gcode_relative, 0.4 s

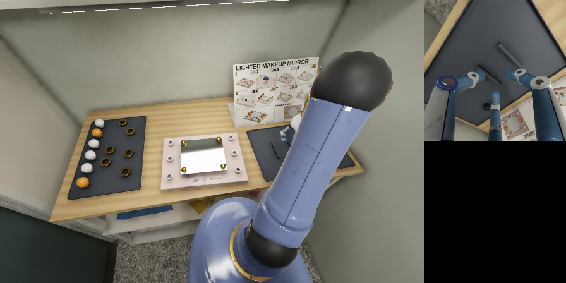R 418 -265 99, 3 1 -100, 96 27 3, 39, tips 0 -28 146, 24 14 147, -24 14 146. Base. Camera 13 140 706, 59 -9 -80, -15 -99 0

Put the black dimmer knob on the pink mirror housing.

G91 G1 X29.8 Y-42.6 Z-4.6 A0.4 B-1.5 C-2.0 S39.5
M100 (base) 0.0 0.3 0.0
